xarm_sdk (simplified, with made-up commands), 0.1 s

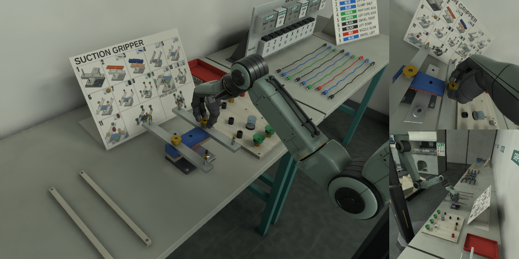R 277 -534 110, -2 -5 -100, 19 -98 5, 21, tips 18 36 148, 31 76 150, 8 75 150, -13 52 67. Base. Camera 611 143 669, -32 -71 -62, -93 36 6
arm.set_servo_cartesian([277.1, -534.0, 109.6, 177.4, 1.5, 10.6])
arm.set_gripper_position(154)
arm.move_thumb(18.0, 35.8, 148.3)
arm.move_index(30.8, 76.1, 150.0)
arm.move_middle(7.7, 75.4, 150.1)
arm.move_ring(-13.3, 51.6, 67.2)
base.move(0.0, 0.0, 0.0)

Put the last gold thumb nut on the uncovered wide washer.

arm.set_servo_cartesian([277.8, -533.8, 109.5, 177.6, 2.0, -6.4])
arm.set_gripper_position(43)
arm.move_thumb(19.7, 47.7, 144.5)
arm.move_index(30.0, 70.3, 148.0)
arm.move_middle(7.8, 68.5, 147.7)
arm.move_ring(-13.3, 51.7, 67.1)
